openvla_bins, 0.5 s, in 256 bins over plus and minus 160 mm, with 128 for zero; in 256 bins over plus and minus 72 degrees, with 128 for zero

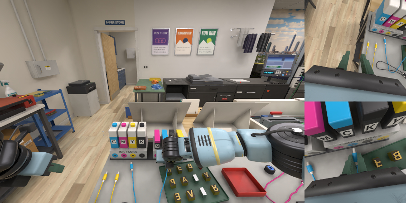R 73 307 561, 0 64 77, 100 0 0, 13. L -320 218 352, 0 61 79, 100 1 0, 33. Base. Head 0 22. Camera 539, 0 -93 -38

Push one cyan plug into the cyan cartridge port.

127 128 134 128 128 128 1 128 128 128 128 128 128 76 128 128 128 128 128
